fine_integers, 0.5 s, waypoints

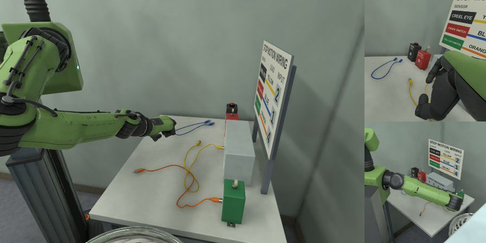R 402 -240 1013, 27 41 -87, 93 12 35, 14, tips 17 26 107, 17 67 108, 6 43 74, -10 40 66. Base. Camera 237 -893 1406, 30 84 -45, 94 -35 -2
40197,-24015,101309,-18939,-23058,-7847,1394,1725,2625,10654,1746,6710,10807,650,4329,7405,-987,4029,6589,0,0,0

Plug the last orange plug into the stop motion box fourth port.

37749,-23600,100995,-12810,-28278,-4017,1345,1687,2681,10611,1719,6768,10835,650,4331,7417,-987,4029,6671,-3,0,-1
